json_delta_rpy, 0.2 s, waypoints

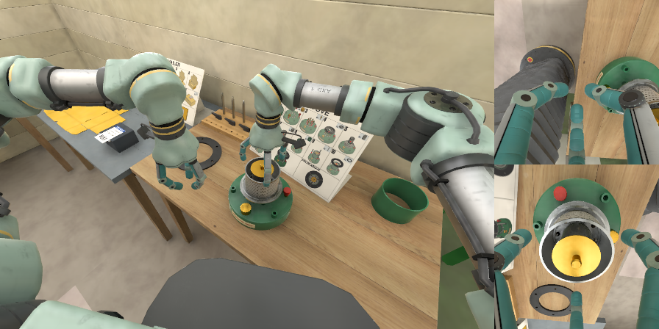R 522 50 206, 0 0 -100, -69 72 0, 123, tips 0 -70 147, 60 34 147, -60 34 147. L 378 222 259, 0 0 -100, 98 22 -1, 26, tips 0 21 146, 18 -10 147, -18 -10 147. Base. Camera 106 18 636, 68 14 -72, 20 -98 0

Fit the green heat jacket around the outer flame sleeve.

{"right": {"position": {"x": 6.8, "y": -41.3, "z": 25.7}, "rotation": {"roll": 0.0, "pitch": 0.1, "yaw": 0.0}, "grip": 1.00, "thumb": {"thumb_x": 0.0, "thumb_y": -9.8, "thumb_z": 0.0}, "index": {"index_x": 11.0, "index_y": 7.0, "index_z": 0.0}, "middle": {"middle_x": -11.0, "middle_y": 7.0, "middle_z": 0.0}}, "left": {"position": {"x": -0.2, "y": -0.3, "z": 0.1}, "rotation": {"roll": 0.1, "pitch": 0.0, "yaw": 0.0}, "thumb": {"thumb_x": 0.0, "thumb_y": 0.1, "thumb_z": 0.0}, "index": {"index_x": 0.0, "index_y": 0.1, "index_z": 0.0}, "middle": {"middle_x": 0.1, "middle_y": 0.1, "middle_z": 0.0}}, "base": {"forward": 0.1, "left": -0.1, "turn_left": 0.0}}
